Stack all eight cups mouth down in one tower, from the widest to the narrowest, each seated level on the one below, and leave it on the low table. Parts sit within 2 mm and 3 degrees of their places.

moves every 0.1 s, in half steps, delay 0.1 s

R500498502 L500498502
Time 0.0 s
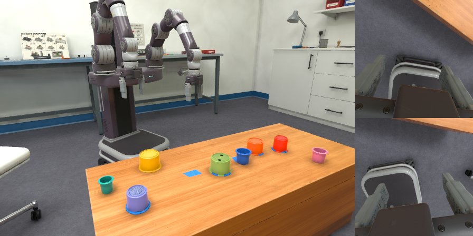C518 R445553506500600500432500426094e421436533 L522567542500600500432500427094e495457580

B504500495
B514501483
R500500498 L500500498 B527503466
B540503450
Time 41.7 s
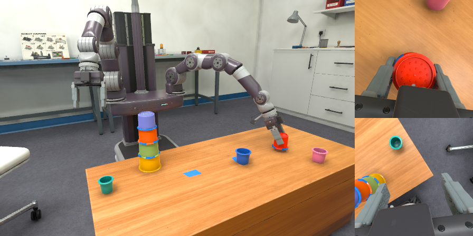C518 R416550445501594467400500495090e411461524 L624605486540587470441500420062e555513537

L500418498
L500440500
L500468500
hold
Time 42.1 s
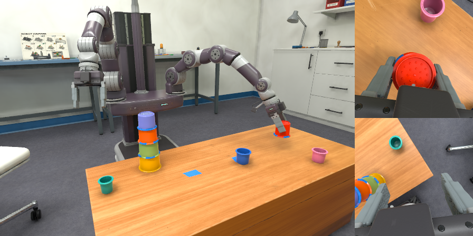C518 R416550445502594467400500495090e411461524 L624591486540587470441500420062e553505538

L500498500
hold
L494484500
L483462496500502500500
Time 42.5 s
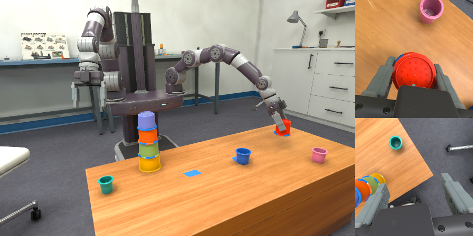C518 R416550445501594467400500495090e411461524 L624590486540587470441500420062e552505538

L460440489500506500500
L433428482500510500500
L411428475500514500500
L398434470500518502500
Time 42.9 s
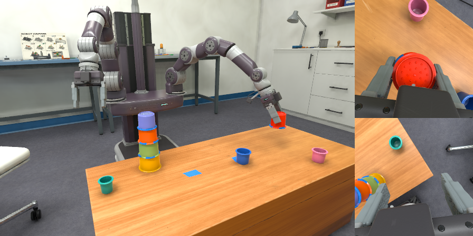C518 R416550445501594467400500495090e411461524 L612577482539586468436500423062e543492540

L390444466500520502500
L385450463500522502500
L382454466500522502500
L379456471500524502500
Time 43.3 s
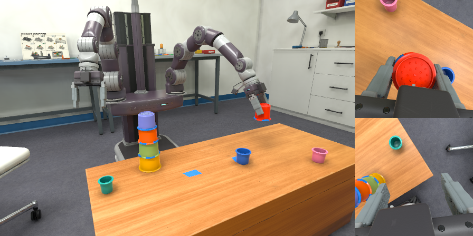C518 R416550445501594467400500495090e411461524 L589567476534586462425500433062e530481542

L378460473500524502500
L380464475500524502500
L382464474500526502500
L382462472500528502500
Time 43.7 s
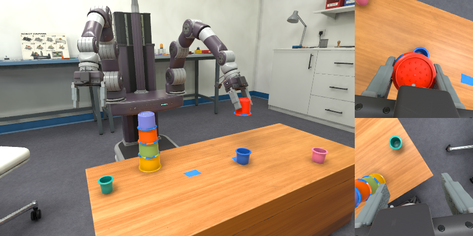C518 R416550445501594467400500495090e411461524 L564559470527586457415501447062e517473546

L380462473500528502500
L376462474500528502500
L374466476500528502500
L374466474500530502500
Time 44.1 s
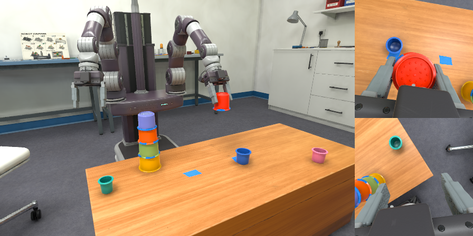C518 R416550445501594467400500495090e412461524 L539552465519586453407501464062e507469550

L374472474500532502500
L376476476500532502500
L377480479500532502500
L377480479499532502500
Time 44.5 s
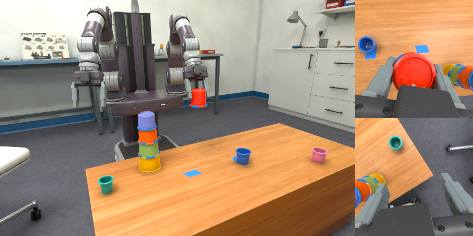C518 R416550445502594467400500495090e411461524 L514547461508587451401501485062e500467551

L375484478499532502500
L370490477500532502500
L375498480500530502500
L384504482499526502500
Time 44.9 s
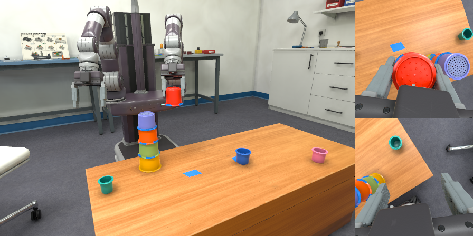C518 R416550445502594467400500495090e412461524 L488545456498587451400501506062e494468549

L401508484499522502500
L418510486500518502500
L437512487500514502500
L454516489499510502500
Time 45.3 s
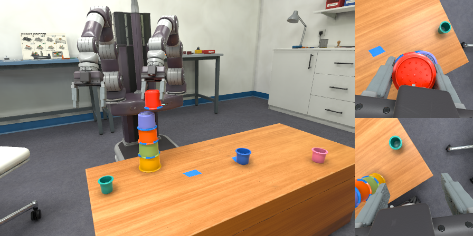C518 R415550445502594467400500495090e412461524 L471547453491587452402500519062e489470544

L469518493498508500500
L483516498
L494508500
L500502502
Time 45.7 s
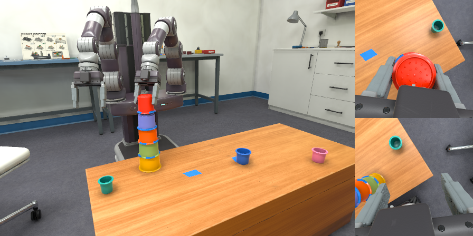C518 R415550445502594467400500495090e411461524 L466551452489587451403500522062e487472542

hold
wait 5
L503498503
hold
hold
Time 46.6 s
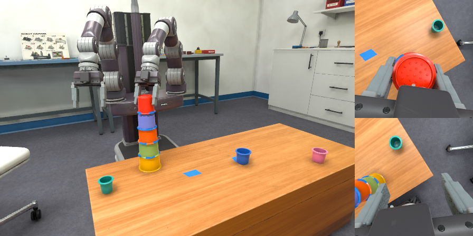C518 R415550445502594467400500495090e411461524 L467551452489587451403500522062e487472542

hold
L498498499
hold
L500500498
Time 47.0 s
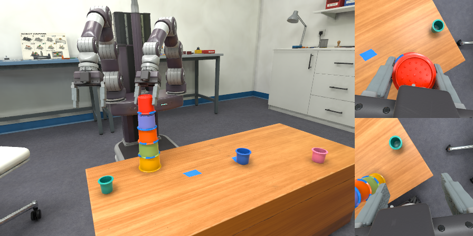C518 R416550445502594467400500495090e411461524 L466551452489587451403500522062e487472542

hold
L500502500
L500504502
L500506502
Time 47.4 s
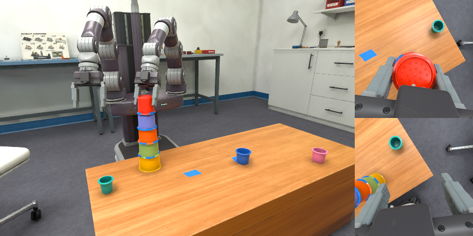C518 R416550445502594467400500495090e411461524 L466552452489587451403500522062e487472541

L500504502
hold
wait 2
L500500502
L501502504
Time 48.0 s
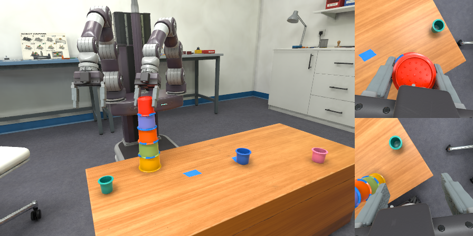C518 R416550445502594467400500495090e411461524 L466553452489587451403500522062e487473541

hold
L500500502500500500522
hold
L500500502
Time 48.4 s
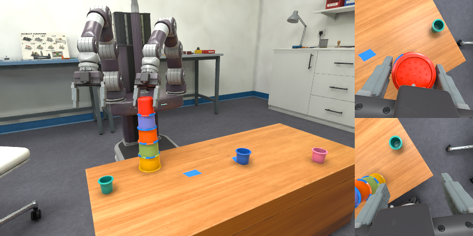C518 R416550445502594467400500495090e411461524 L466553452489587451403500522084e487473541

hold
L501494504
L502480508
L504462516
L506444525
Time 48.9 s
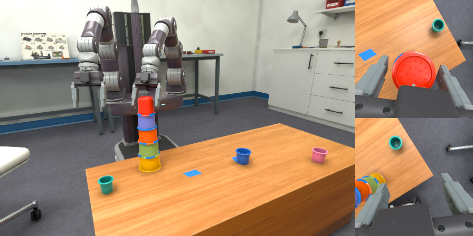C518 R416550445502594467400500495090e411461524 L467551453489587451403500522084e488471543

L508432533
L511422545
R505500503498498500495 L515416558
R527506501498492500500 L524414572502498500500
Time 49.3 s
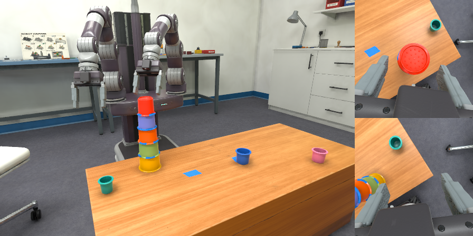C518 R416550445502594467400500495090e412461524 L469537460489586451403500522084e491465555

R552508503500484500500 L534420584502496500500
R575488520500476500500 L545434596502492500500
R589460541498468500500e505498519 L554450606502490500500e524474610
R589438543491452504500e498490558 L567468609502486500500e518482613
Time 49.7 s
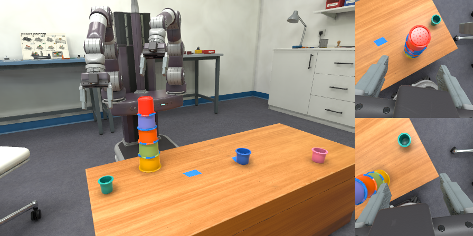C518 R427550447505594467402499482085e413460527 L476522478491586451402500519084e496460577

R585432534484436508500 L577482600502482500500
R579436517476426512500 L593494567502472500500
R575444504469424514500 L608496528502464500500
R572452490462426514500 L611492480504464499500
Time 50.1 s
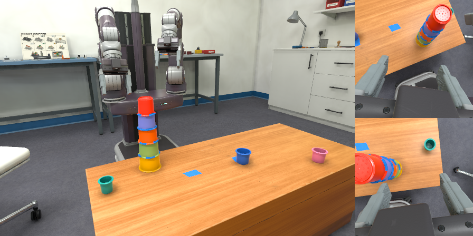C518 R444536452515590459420486441085e412459536 L494518495498586449400499503084e496459592

R572456482458428515500 L604482447502466500500
R574456475454432514500 L599474436501468498500
R576456475450434515500 L595468443500472498500
R577458476447436518500 L580466465500478498500
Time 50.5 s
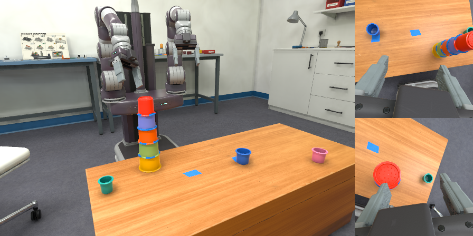C518 R459528448529578444460457419085e412459538 L515514485509587452402499481084e496458578

R575464479445442518500 L563470486500482498500
R563476486452452514500e509496487 L536480497e504502491
R550486494462464512500
R543490497468470510500e509508494
